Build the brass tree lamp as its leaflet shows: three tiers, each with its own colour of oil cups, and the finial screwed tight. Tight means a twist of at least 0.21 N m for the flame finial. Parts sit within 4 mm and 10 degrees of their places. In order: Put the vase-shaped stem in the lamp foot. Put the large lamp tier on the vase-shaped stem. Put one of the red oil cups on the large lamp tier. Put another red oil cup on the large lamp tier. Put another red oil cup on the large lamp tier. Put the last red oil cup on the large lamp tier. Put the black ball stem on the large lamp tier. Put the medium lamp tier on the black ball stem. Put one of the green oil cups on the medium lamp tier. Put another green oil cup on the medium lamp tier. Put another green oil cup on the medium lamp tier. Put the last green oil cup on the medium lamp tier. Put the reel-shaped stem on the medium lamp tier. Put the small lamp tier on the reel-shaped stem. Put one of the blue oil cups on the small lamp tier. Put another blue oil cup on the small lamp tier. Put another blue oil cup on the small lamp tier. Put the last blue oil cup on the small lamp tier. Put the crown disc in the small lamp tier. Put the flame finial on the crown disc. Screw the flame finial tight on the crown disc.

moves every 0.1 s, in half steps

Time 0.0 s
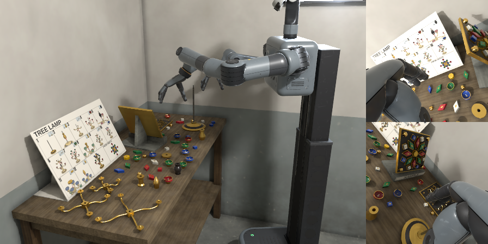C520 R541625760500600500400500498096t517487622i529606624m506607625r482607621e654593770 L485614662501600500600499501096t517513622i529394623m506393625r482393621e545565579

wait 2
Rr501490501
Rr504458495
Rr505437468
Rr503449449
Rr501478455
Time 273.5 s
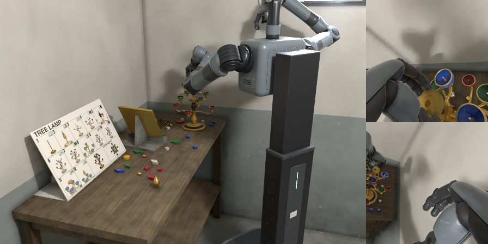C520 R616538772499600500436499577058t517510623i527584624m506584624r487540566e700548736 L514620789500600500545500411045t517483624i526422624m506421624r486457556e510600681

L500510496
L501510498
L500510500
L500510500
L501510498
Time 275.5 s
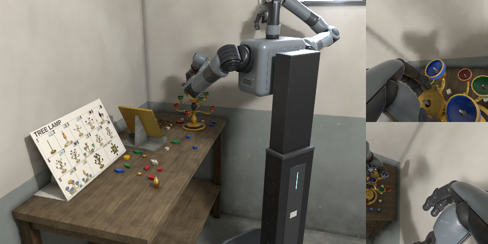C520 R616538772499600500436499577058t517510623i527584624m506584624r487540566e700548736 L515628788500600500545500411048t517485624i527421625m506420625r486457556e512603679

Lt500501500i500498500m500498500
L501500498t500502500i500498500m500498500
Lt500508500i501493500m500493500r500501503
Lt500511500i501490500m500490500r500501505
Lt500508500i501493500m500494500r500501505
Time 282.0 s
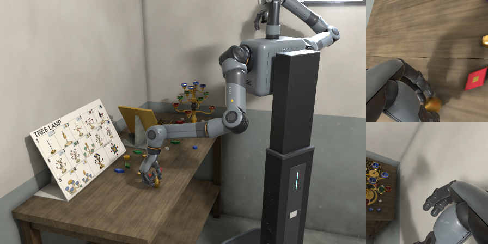C520 R616538772499600500436499577058t517510623i527584624m506584624r487540566e700548736 L464690596541590511581458541025t517475624i525434625m506434625r487460567e550615580

Lt500495500i499506500m500506500
Lt500499499i500502499m500501499
Lt501488497i500504498m500503498r500500499
Lt502478493i499508497m500507496r500500497
Lt503473491i499512496m500511495
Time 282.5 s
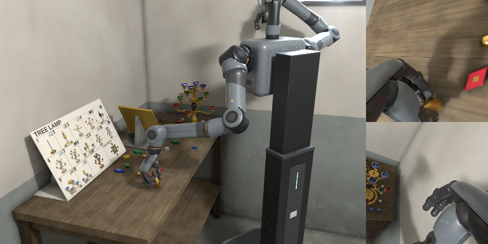C520 R616538772499600500436499577058t517510623i527584624m506584624r487540566e700548736 L464690596541590511581458542021t517473623i525437624m506435625r487459565e550615580

Lm500512495r500500497
L500498500i499513496m500514494r500500497
L500480500r500500497
L501458503r500500497
L505438516t502480494i499511497m500513495r500500497
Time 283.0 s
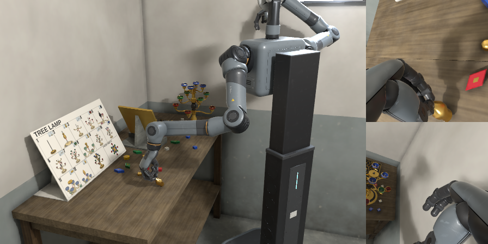C520 R616538772499600500436499577058t517510623i527584624m506584624r487540566e700548736 L464684596541591511581458542000t518456618i524446622m506446620r487459560e551614579

L510426532t500492498m500505499
L515424555t501492497i499507498m500503500r500499498e502492492
L500504500500500500500t499511505i500497502m500494505r500500508
L492536471t499507504i500500501m500498504
Lt499504503i500501501m500499503
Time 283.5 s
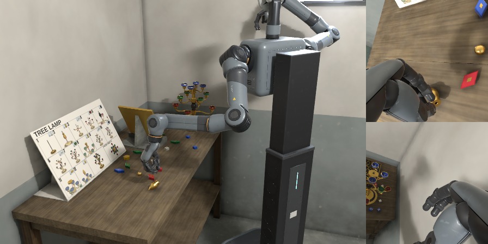C520 R616538772499600500436499577058t517510623i527584624m506584624r487540566e700549736 L465678599541591511581459542001t517462623i524444624m506445624r487460566e552612578

Lt500498501i500504500m500504500r500500502
Lt500496500i500504500
Lt500500501i500500501m500498500
L502486501t500508500i501490500m500490500
L502470496t500514500i501489500m500485501
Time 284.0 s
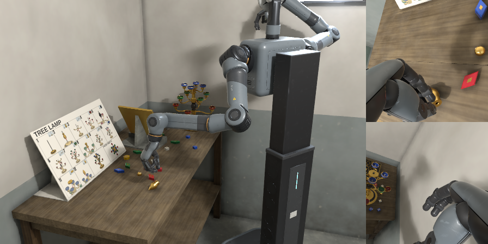C520 R616538772499600500436499577058t517510623i527584624m506584624r487540566e700548736 L465676599541591511581459541006t517464624i524442625m506442624r487460567e552612577

L511468474t500517500i502481500m500483500
L525476452t500518500i502481500m500482500
L529486448t500517500i502482500m500484500
L522490457
L512494477m500495500
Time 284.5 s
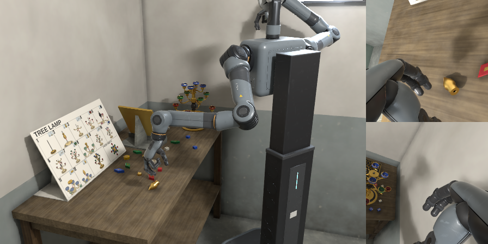C520 R616538772499600500436499577058t517510623i527584624m506584624r487540566e700548736 L470671588540591511581459542054t517488624i527418625m506418625r487460567e559608574

L504498493
hold
hold
L493506505t500497500i500501500m500501500
L486512513t500498500i500500499
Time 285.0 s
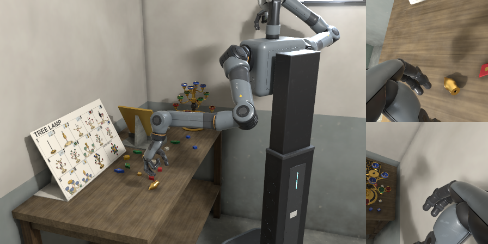C520 R616538772499600500436499577058t517510623i527584624m506584624r487540566e700548736 L469671588541591511581459542054t517488624i527417625m506418625r487460567e559608574

L479520519t500491500i500503500m500504500r500500499
L476524521t500498500i500502500m500502500r500501500
L481524515501500498500t500496499i500503500m500502499r500500499
L488518510t501488498i499508500m500507499r500500498
L495510504t500501500i500502500m500501500r500500501
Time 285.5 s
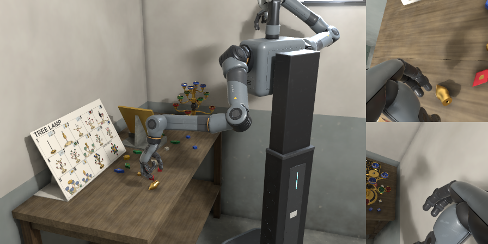C520 R616538772499600500436499577058t517510623i527584624m506584624r487540566e700548736 L465677593542590511581457541038t517478623i526424625m506424624r487460565e553611576

L500502500r500500501
hold
hold
L498500499504506502500
L496502498507514504500
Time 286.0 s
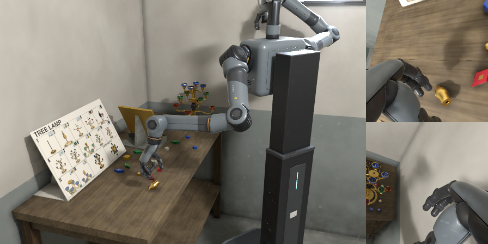C520 R616538772499600500436499577058t517510623i527584624m506584624r487540566e700548736 L464677592541590512582458538046t517484624i526422625m506421624r487460566e553611576

L495502497512520504500
L493502496516524504500
L493502496518528505500
L491504495520530506500
L491504495521532506500
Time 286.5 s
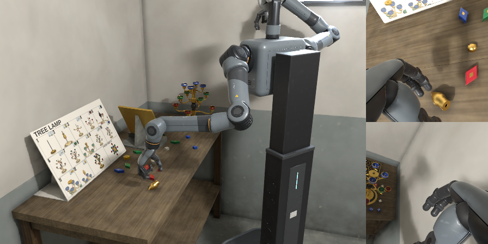C520 R616538772499600500436499577058t517510623i527584624m506584624r487540566e700548736 L462678592541590516590458509046t517484624i526422625m506421624r487460566e553608574

L490502497521532506500
L491502495520530506500
L491504495520530506500
L491504495521532506500
L490504497521532506500
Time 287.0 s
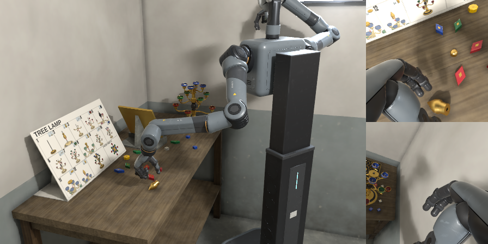C520 R616538772499600500436499577058t517510623i527584624m506584624r487540566e700549736 L460679591541589522590465474046t517484624i526422625m506421624r487460566e549606572

L490504497519530507500
L491504495520530506500
L491504495521532506500
L490504497521532506500
L491504495520530506500
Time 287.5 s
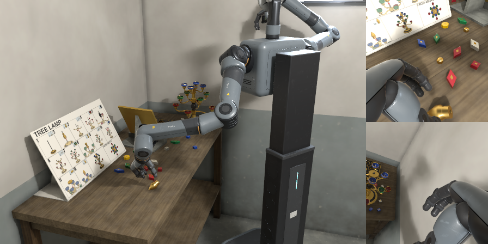C520 R616538772499600500436499577058t517510623i527584624m506584624r487540566e700549736 L457680590542587527580479443046t517484624i526422625m506421624r487460566e540606573

L493506496520530506500
L492506498520532506500
L492508498520532506500
L493508496518528505500
L495508497514524503500
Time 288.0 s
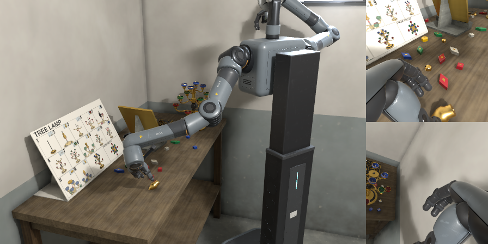C520 R616538772499600500436499577058t517510623i527584624m506584624r487540566e700549736 L455682590545584531562496421046t517484624i526422625m506421624r487460566e524606579

L498506499510518503500
L500502500507512504500
L500500500504506502500
hold
L501500498
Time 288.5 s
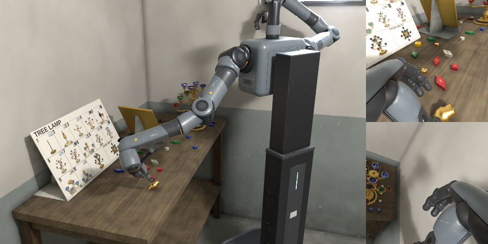C520 R616538772499600500436499577058t517510623i527584624m506584624r487540566e700548736 L455682590546583531555501417046t517484624i526422625m506421624r487460566e516605583

hold
hold
hold
L506510501500492500500
L514520503500482500500
L521530506500474500500
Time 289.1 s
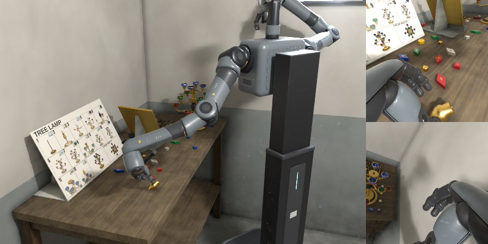C520 R616538772499600500436499577058t517510623i527584624m506584624r487540566e700548736 L457685590543583535562500422046t517484624i526422625m506421624r487460566e520606582

L523534507500472500500
L520532508500480500500
L514528507500488500500t500497500i500503500m500502500
L508522506t500491500i499508500m500508500
L504516506t500488500i499512500m500512500
